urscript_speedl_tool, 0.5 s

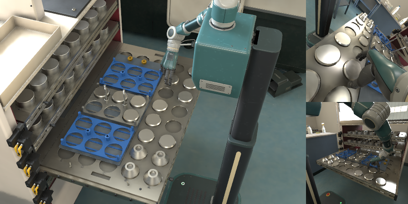R 106 1360 1450, 0 100 -2, -32 -1 -95, 84, tips 15 -3 124, 24 96 125, 6 97 125, -10 40 66, -21 39 59. Base. Camera 1394, 1 73 68, 100 -1 0

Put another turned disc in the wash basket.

speedl(in_tool([0.000, 0.000, 0.017, 0.00, 0.00, 0.00]), a=5)
rq_move(42)
set_thumb([0.000, 0.004, 0.000])
set_index([-0.001, -0.005, 0.000])
set_middle([0.000, -0.005, 0.000])
set_ring([0.000, 0.000, 0.000])
set_little([0.000, 0.000, 0.000])
set_base([0.000, 0.000, 0.000])
